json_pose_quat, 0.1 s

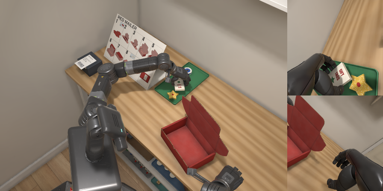R 513 -181 1031, 20 12 -97, 83 50 23, 44, tips 15 17 124, 21 77 125, 4 76 125, -12 77 121, -27 79 110. L 574 456 870, 3 13 -99, -97 23 0, 50, tips 15 -12 124, 21 -77 125, 4 -77 126, -13 -75 121, -27 -73 109. Base. Camera 122 -486 2045, 15 61 -78, 97 -25 -1
{"right": {"position": [0.513, -0.181, 1.031], "rotation": [0.058, 0.489, 0.865, 0.100], "gripper": 0.044, "thumb": [0.015, 0.017, 0.124], "index": [0.021, 0.077, 0.125], "middle": [0.004, 0.076, 0.125], "ring": [-0.012, 0.077, 0.121], "little": [-0.027, 0.079, 0.110]}, "left": {"position": [0.574, 0.456, 0.870], "rotation": [0.051, -0.619, 0.783, 0.041], "gripper": 0.050, "thumb": [0.015, -0.012, 0.124], "index": [0.021, -0.077, 0.125], "middle": [0.004, -0.077, 0.126], "ring": [-0.013, -0.075, 0.121], "little": [-0.027, -0.073, 0.109]}, "base": [0.000, 0.000, 0.000]}

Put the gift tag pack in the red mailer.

{"right": {"gripper": 0.043, "thumb": [0.015, 0.018, 0.124]}, "left": {"position": [0.544, 0.437, 0.881], "rotation": [0.048, -0.596, 0.800, 0.039], "gripper": 0.036, "thumb": [0.016, -0.030, 0.122], "index": [0.021, -0.068, 0.124], "middle": [0.004, -0.069, 0.124], "ring": [-0.012, -0.074, 0.122]}}
